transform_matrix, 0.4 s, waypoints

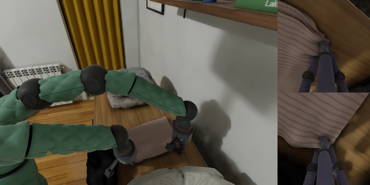R 409 426 17, 1 23 -97, 92 38 10, 14. L 566 592 18, 0 0 -100, 97 26 0, 26. Camera 632 164 645, -44 67 -59, 85 53 -3
right matrix: -0.393 0.920 0.011 0.409 0.895 0.380 0.233 0.426 0.210 0.101 -0.972 0.017; gripper: 0.014
left matrix: -0.257 0.966 -0.001 0.566 0.966 0.257 0.002 0.592 0.002 0.000 -1.000 0.018; gripper: 0.026

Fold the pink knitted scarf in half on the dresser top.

right matrix: -0.395 0.919 0.010 0.409 0.895 0.382 0.232 0.428 0.209 0.101 -0.973 0.016; gripper: 0.004
left matrix: -0.253 0.967 -0.002 0.562 0.967 0.253 -0.003 0.590 -0.003 -0.002 -1.000 0.017; gripper: 0.008
